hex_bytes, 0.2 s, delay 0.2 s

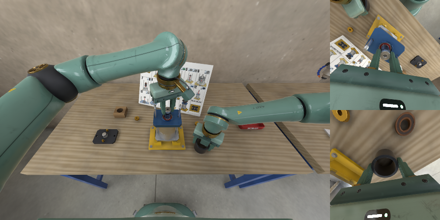R 180 508 232, 0 100 0, 87 0 -50, 65. L 10 318 288, 0 100 0, -92 0 -39, 25. Base. Head 0 48. Camera 545, 0 74 67, 100 0 0

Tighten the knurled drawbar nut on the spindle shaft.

8008008008008008007F57FC7FF8038007F7D48FFF800800800800800
